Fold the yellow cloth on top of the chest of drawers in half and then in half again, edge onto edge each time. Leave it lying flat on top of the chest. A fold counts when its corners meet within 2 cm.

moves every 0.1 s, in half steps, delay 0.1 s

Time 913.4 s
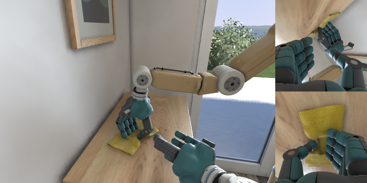C522 R498615401491599506421489560029t500473679i543527683m514527683r486527683l457527683e586552400 L525595361460520590420444477049t500539680i543464684m514464684r486464684l457464684e633581287

R506506499t500494502
R506506499
Rt500494502
Rt500494502
Rt500493502
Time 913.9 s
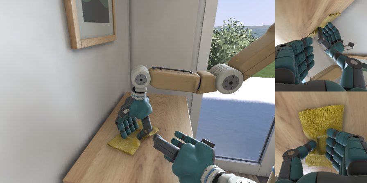C522 R498615401492600506421490560030t500471680i543527683m514527683r486527683l457527683e586551400 L525595361460520590420444477049t500539680i543464684m514464684r486464684l457464684e633581287

R506508499497500496500
R506508499495500493500
R506508499493500493500t500493502
R506508501495502495500t500491502i500502500m500502500r500502500l500502500
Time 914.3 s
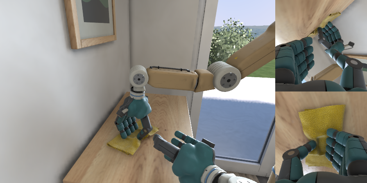C522 R497615401495600504420493560030t500471680i543527683m514527683r486527683l457527683e584549401 L525595361460520590420444477049t500539680i543464684m514464684r486464684l457464684e633581287

R506506501497502496500t500490502r500503500l500503500
R506506501t500490502i500503500m500503500l500504500
R504508501t500489501i500504500m500505500r500505500l500505500
R504508501i500504500r500505500l500505500
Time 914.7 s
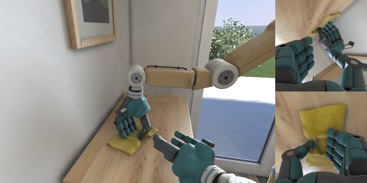C522 R497615401497600502420497561037t500466681i543529683m514529683r486529683l457529683e582546403 L525595361460520590420444477049t500539680i543464684m514464684r486464684l457464684e633581287

R504508501498500498500t500489501i500506500m500506500r500506500l500506500
R505506503t500489501i500506500m500506500r500506500l500506500
R505506503t500489500i500506500m500506500r500506500l500506500
R504506501m500505500r500505500l500505500
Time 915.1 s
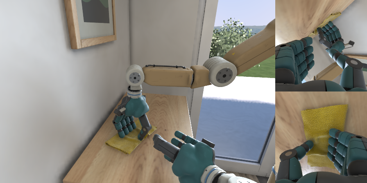C522 R496616402498600501420498560048t500461681i543535683m514535683r486535683l457535683e580544403 L525595361460520590420444477049t500539680i543464684m514464684r486464684l457464684e633581287

R506506501
Rt500503499i500499500m500499500r500499500l500499500
Rt500514498i500495500m500495500r500495500l500495500
Rt500522495i500491499m500491499r500491499l500491499
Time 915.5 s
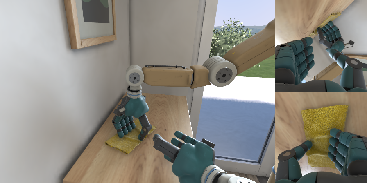C522 R496616402498600501420498561052t500458680i543537683m514537683r486537683l457537683e580544403 L525595361460520590420444477049t500539680i543464684m514464684r486464684l457464684e633581287

Rt500523494i500491498m500491498r500491498l500491498
Rt500519494i500491498m500491498r500491498l500491498
Rt500514496i500492499m500492499r500492499l500492499
Rt500510498i500493499m500493499r500493499l500493499
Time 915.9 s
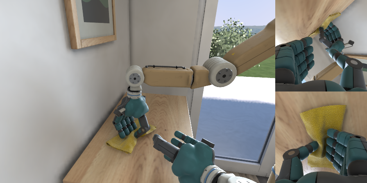C522 R496616402497600501420497560021t500480675i543527681m514527681r486527681l457527681e580544403 L524595361460520590420444477049t500539680i543464684m514464684r486464684l457464684e633581287

Rt500504500i500495500m500495500r500495500l500495500
Rt500498503i500498501m500498501r500498501l500498501
Rt500494504
Rt500493504i500500501m500500501r500500501l500500501
Rt500493503
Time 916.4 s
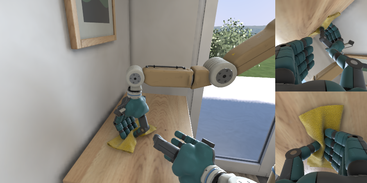C522 R496616402497600501420497560013t500483676i543522682m514522682r486522682l457522682e581545403 L525595361460520590420444477049t500539680i543464684m514464684r486464684l457464684e633581287

Rt500494503i500501501m500501501r500501501l500501501
hold
Rt500496502
hold
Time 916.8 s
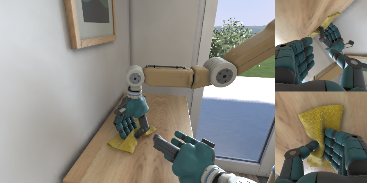C522 R496616402497600501420497561019t500477679i543522683m514522683r486522683l457522683e581545403 L525595361460520590420444477049t500539680i543464684m514464684r486464684l457464684e633581287

hold
Ri500501501m500501501r500501501l500501501
Rt500497501
R508502499500500500500t500493501i500506501m500506501r500506501l500506501
Rt500492501
Rt500492500i500507500m500507500r500507500l500507500
Rt500493500i500505500m500505500r500505500l500505500
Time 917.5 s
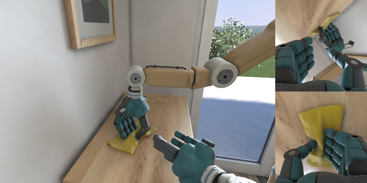C522 R496616402497600502420497560027t500473680i543526683m514526683r486526683l457526683e581545403 L525595361460520590420444477049t500539680i543464684m514464684r486464684l457464684e633581287

Rt500494500i500504500m500504500r500504500l500504500
Rt500494501i500504501m500504501r500504501l500504501
Rt500493501i500506501m500506501r500506501l500506501
Rt500493501
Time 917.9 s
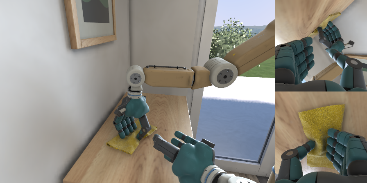C522 R496616402497600502420497560037t500467680i543530683m514530683r486530683l457530683e581545403 L525595361460520590420444477049t500539680i543464684m514464684r486464684l457464684e633581287

Rt500492500i500507500m500507500r500507500l500507500
Rt500493500
Rt500491500i500508500m500508500r500508500l500508500
Rt500492500
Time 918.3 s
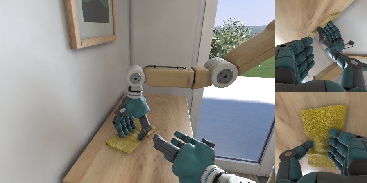C522 R496616402497600502420497560050t500461680i543536683m514536683r486536683l457536683e581545403 L525595361460520590420444477049t500539680i543464684m514464684r486464684l457464684e633581287

R505502503t500492500i500507500m500507500r500507500l500507500
R501502506t500491500i500507500m500507500r500507500l500507500
R499502506
R501502506t500499500i500502500m500502500r500502500l500502500
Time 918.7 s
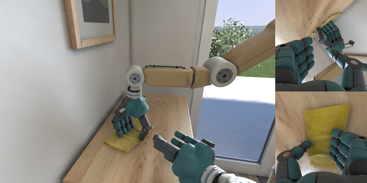C522 R495616402497600502420497560063t500454680i543543683m514543683r486543683l457543683e580544403 L525595361460520590420444477049t500539680i543464684m514464684r486464684l457464684e633581287

R503502506t500507499i500497500m500497500r500497500l500497500
Rt500514499i500493500m500493500r500493500l500493500
R503498504500500502500t500516498i500493500m500493500r500493500l500493500
R505494503503500504500t500509499i500496500m500496500r500496500l500496500
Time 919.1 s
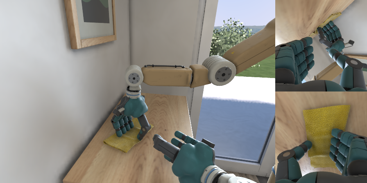C522 R495616403497600502420497560055t500460679i543540683m514540683r486540683l457540683e579543404 L525595361460520590420444477049t500539680i543464684m514464684r486464684l457464684e633581287

R506490501505500505500t500503500i500499500m500499500r500499500l500499500
R506482501505500505500t500497501
R504474501t500489501i500505500m500505500r500505500l500505500
R502472502t500486501i500508500m500508500r500508500l500508500
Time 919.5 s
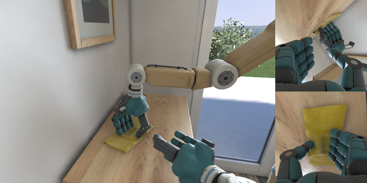C522 R495614404493600505421492560048t500464679i543538683m514538683r486538683l457538683e582547403 L525595361460520590420444477049t500539680i543464684m514464684r486464684l457464684e633581287

R502472502498500498500
R502474500497500496500
R502482500
R504490499
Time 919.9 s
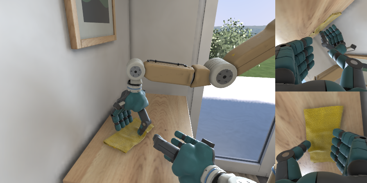C522 R494609404495600504420493560067t500453680i543545683m514545683r486545683l457545683e581545403 L525595361460520590420444477049t500539680i543464684m514464684r486464684l457464684e633581287

hold
hold
R508500501t500499500i500501500m500501500r500501500l500501500
R511506502t500497500i500503500m500503500r500503500l500503500
R514512498t500495500i500505500m500505500r500505500l500505500
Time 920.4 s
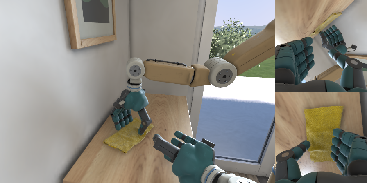C522 R495609404495600504420494560068t500452680i543546683m514546683r486546683l457546683e581545404 L525595361460520590420444477049t500539680i543464684m514464684r486464684l457464684e633581287

R513516494t500497500i500502500m500502500r500502500l500502500
R513518494t500496500i500503500m500503500r500503500l500503500
R511518494
R508516497
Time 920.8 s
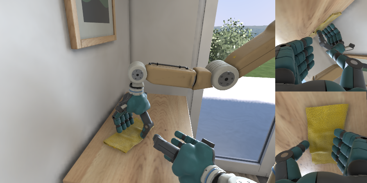C522 R497613403495600504420494560075t500448680i543549683m514549683r486549683l457549683e583548403 L525595361460520590420444477049t500539680i543464684m514464684r486464684l457464684e633581287

R506512499498500498500
R504506499
R502502500498500498500
R504500499
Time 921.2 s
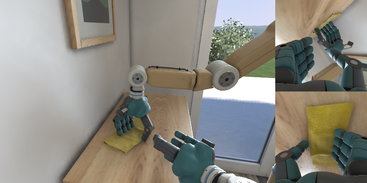C522 R497616402496600503420495560078t500447680i543550683m514550683r486550683l457550683e583548403 L525595361460520590420444477049t500539680i543464684m514464684r486464684l457464684e633581287

Rm500501500r500501500l500501500
Ri500501501
Rm500501501r500501501l500501501
Rt500502501i500498501m500498501r500498501l500498501
R502498502t500504500i500498500m500498500r500498500l500498500
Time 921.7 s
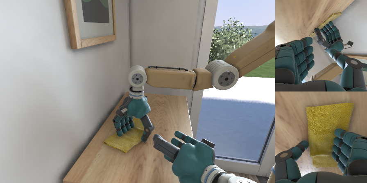C522 R497616402496600502420495560079t500447680i543551684m514551684r486551684l457551684e583547403 L525595361460520590420444477049t500539680i543464684m514464684r486464684l457464684e633581287

R501500504t500502501
R499500504t500503500
R499500504t500512499i500495500m500495500r500495500l500495500
R499500504t500521496i500491499m500491499r500491499l500491499
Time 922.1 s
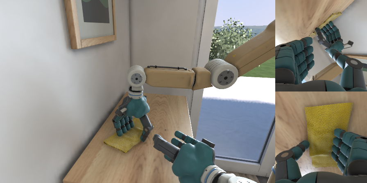C522 R496616403496600502420495560074t500449680i543549683m514549683r486549683l457549683e582546403 L525595361460520590420444477049t500539680i543464684m514464684r486464684l457464684e633581287

R501500504t500524495i500489499m500489499r500489499l500489499
R503500504t500521496i500488499m500488499r500488499l500488499
R503498504i500490499m500490499r500490499l500490499
R502498502t500506500i500492500m500492500r500492500l500492500
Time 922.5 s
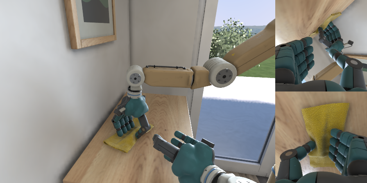C522 R495616404496600503420495560040t500471677i543537682m514537682r486537682l457537682e581545404 L524595361460520590420444477049t500539680i543464684m514464684r486464684l457464684e633581287

R502500502500500500500t500501501
R502500502t500496502i500499500m500499500r500499500l500499500
R502498502t500491503i500502501m500502501r500502501l500502501
R502498502498500498500t500487503i500505501m500505501r500505501l500505501
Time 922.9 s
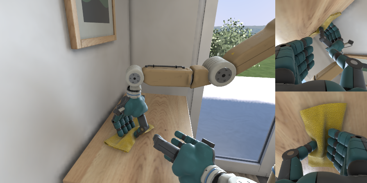C522 R494616404496600503420495560032t500473677i543531682m514531682r486531682l457531682e580544404 L525595361460520590420444477049t500539680i543464684m514464684r486464684l457464684e633581287

R502498502497500496500
R502496502494500491500t500491502i500505501m500505501r500505501l500505501
R500494502490500488500t500495501
R501492504490500488500
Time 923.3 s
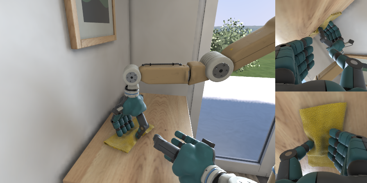C522 R494616404500600500420500560047t500462680i543535683m514535683r486535683l457535683e577539405 L525595361460520590420444477049t500539680i543464684m514464684r486464684l457464684e633581287

R505492503492500491500t500499500i500503501m500503501r500503501l500503501
R511492502495500495500
hold
R514496502
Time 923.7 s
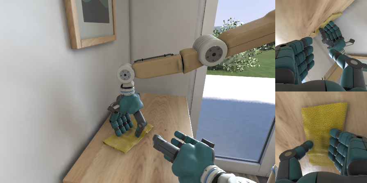C522 R493615405506600496421508560050t500461680i543537684m514537684r486537684l457537684e569524405 L524595361460520590420444477049t500539680i543464684m514464684r486464684l457464684e633581287

R514496502498500500500
hold
hold
Ri500501500m500501500r500501500
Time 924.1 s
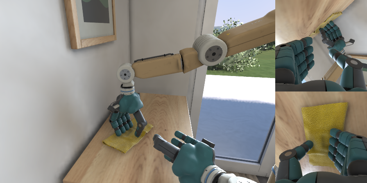C522 R493615405506600495421508560050t500461680i543537684m514537684r486537684l457537684e568524405 L525595361460520590420444477049t500539680i543464684m514464684r486464684l457464684e633581287

Rt500499500i500502500m500502500r500502500l500502500
Rt500498500i500503500m500503500r500503500l500503500e493484497
R516496501t500499500
R518496497t500495500i500507500m500507500r500507500l500507500
R523498494t500498500i500504500m500504500r500504500l500504500
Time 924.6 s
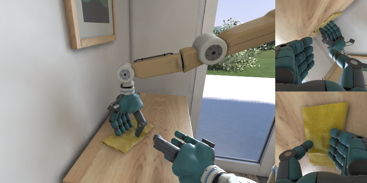C522 R493615405506600495421508560052t500460680i543538684m514538684r486538684l457538684e569523405 L525595361460520590420444477049t500539680i543464684m514464684r486464684l457464684e633581287

R527498493t500493500i500508499m500508499r500508499l500508499
R529500491t500497500i500504499m500504499r500504499l500504499
R527500489500500500500t500493500i500508499m500508499r500508499l500508499
R526500487502500502500t500496500i500504500m500504500r500504500l500504500
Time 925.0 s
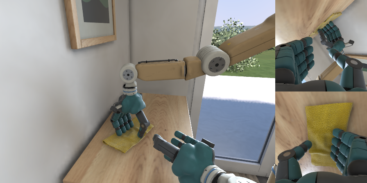C522 R495615404505600495421507560064t500456680i543546683m514546683r486546683l457546683e574535406 L525595361460520590420444477049t500539680i543464684m514464684r486464684l457464684e633581287

R524500486502498502500t500492500i500507500m500507500r500507500l500507500
R522500488503498504500t500496500i500502500m500503500r500503500l500503500
R518502489503500504500t500493500i500505500m500507500r500507500l500507500
R517502491505500503500t500496500i500499501m500502501r500503501l500503501
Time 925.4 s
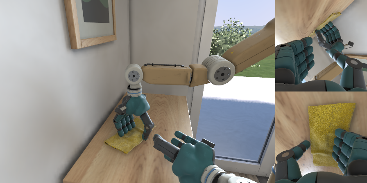C522 R499615401503600497420504560076t500451680i543552683m514552683r486552683l457552683e580544404 L525595361460520590420444477049t500539680i543464684m514464684r486464684l457464684e633581287

R513502492505500505500t500495500i500500501m500502501r500504501l500504501
R509504494505500507500i500497501m500500501
R508502497505500505500m500499500r500501500l500501500
R506500499503500504500i500495500m500498500
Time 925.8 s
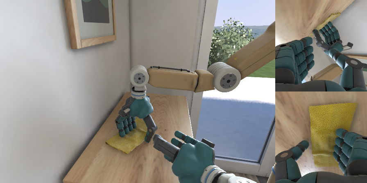C522 R501616400498600501420498560084t500446680i543556684m514556684r486556684l457556684e585550402 L525595361460520590420444477049t500539680i543464684m514464684r486464684l457464684e633581287

Rm500497500r500499500l500499500
Ri500494500m500496500r500499500l500499500
Rm500496500r500498500l500498500
Ri500494500m500496500
Rt500501500i500496500m500498500
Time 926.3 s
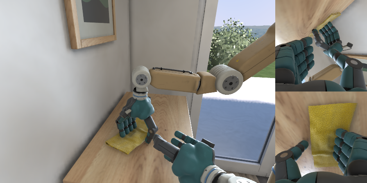C522 R501616400496600503420495560082t500445680i543553684m514553684r486553684l457553684e586551401 L525595361460520590420444477049t500539680i543464684m514464684r486464684l457464684e633581287

Ri500499500m500499500
R502498502500500500500t500507500i500497500m500498500r500498500l500498500
R501498504t500503500m500497500r500497500l500497500
R499498504t500504500i500495500m500495500r500495500l500495500
R499498504t500504500i500495500m500495500r500495500l500495500
R499498504500500500500t500505500i500495500m500495500r500495500l500495500
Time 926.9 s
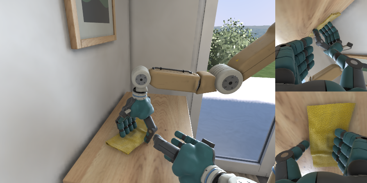C522 R500616400496600503420495560076t500448680i543551684m514551684r486551684l457551684e586551401 L525595361460520590420444477049t500539680i543464684m514464684r486464684l457464684e633581287

R499498504t500505500i500495500m500495500r500495500l500495500
R499498504t500505500i500495500m500495500r500495500l500495500
Rt500505500i500495500m500495500r500495500l500495500
R500498502t500505500i500495500m500495500r500495500l500495500
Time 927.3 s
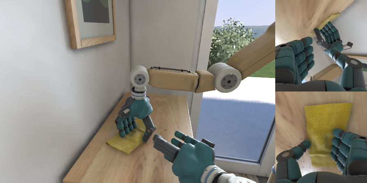C522 R499616401496600503420495560066t500453680i543545684m514545684r486545684l457545684e585550402 L525595361460520590420444477049t500539680i543464684m514464684r486464684l457464684e633581287

R498498502t500505500i500495500m500495500r500495500l500495500
R498498502t500505500i500495500m500495500r500495500l500495500
R500498502t500505500i500495500m500495500r500495500l500495500
R500498502t500502500i500499500m500499500r500499500l500499500
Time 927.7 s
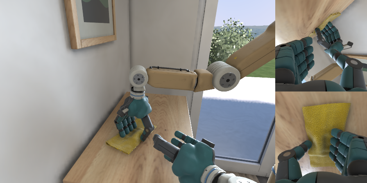C522 R498616402496600503420495560057t500457681i543540684m514540684r486540684l457540684e584548402 L525595361460520590420444477049t500539680i543464684m514464684r486464684l457464684e633581287

R500498502t500511498i500495499m500495499r500495499l500495499
R500498502t500519495i500492498m500492498r500492498l500492498
R500496502497500496500t500523493i500490498m500490498r500490498l500490498
R500494502495500493500t500519494i500490498m500490498r500490498l500490498
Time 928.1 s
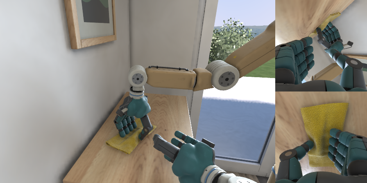C522 R497616403496600503420495560043t500466679i543535683m514535683r486535683l457535683e583547403 L525595361460520590420444477049t500539680i543464684m514464684r486464684l457464684e633581287

R502494502492500491500t500511497i500492499m500492499r500492499l500492499
R502492502492500491500t500502501i500496500m500496500r500496500l500496500
R504492501493500495500t500497503i500498501m500498501r500498501l500498501
R506492499495500497500t500494503
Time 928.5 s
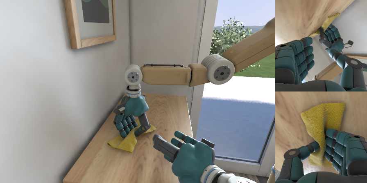C522 R497616403502600499420502561018t500482675i543525681m514525681r486525681l457525681e578541405 L524595361460520590420444477049t500539680i543464684m514464684r486464684l457464684e633581287

Rt500494503i500500501m500500501r500500501l500500501
R504496499
Rt500496502i500501501m500501501r500501501l500501501
Rt500497502
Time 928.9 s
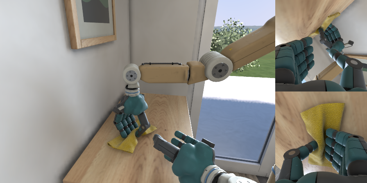C522 R497615403504600497421505561023t500476678i543525682m514525682r486525682l457525682e577539405 L525595361460520590420444477049t500539680i543464684m514464684r486464684l457464684e633581287

Rt500497502
Rt500498501
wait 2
Rt500499500
Rt500495500i500504500m500504500r500504500l500504500
Rt500492500i500507500m500507500r500507500l500507500
Rt500492500i500507500m500507500r500507500l500507500
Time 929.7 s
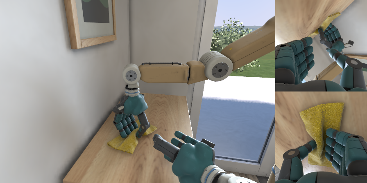C522 R496615403504600497421505561030t500471680i543527683m514527683r486527683l457527683e577539405 L525595361460520590420444477049t500539680i543464684m514464684r486464684l457464684e633581287

Ri500506501m500506501r500506501l500506501
Ri500505501m500505501r500505501l500505501
hold
Ri500503500m500503500r500503500l500503500
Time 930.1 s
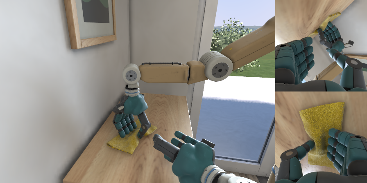C522 R496615403504600497421505560043t500465680i543533683m514533683r486533683l457533683e577539405 L525595361460520590420444477049t500539680i543464684m514464684r486464684l457464684e633581287

Rt500498500i500504500m500504500r500504500l500504500
Ri500503500m500503500r500503500l500503500
Rt500498500i500504500m500504500r500504500l500504500
R506496501t500498500
Rt500497500i500503500m500503500r500503500l500503500
Rt500498500
hold
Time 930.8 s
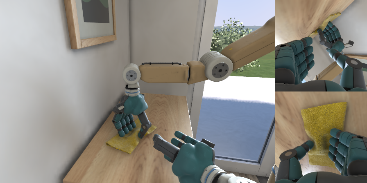C522 R497615403504600497420505560049t500462680i543538683m514538683r486538683l457538683e577539405 L525595361460520590420444477049t500539680i543464684m514464684r486464684l457464684e633581287

Ri500500501m500500501r500500501l500500501
Rt500502500i500499500m500499500r500499500
Rt500506499i500498500m500498500r500498500l500498500
Rt500509498i500497499m500497499r500497499l500497499
Rt500506498
Rt500503500i500498500m500498500r500498500l500498500
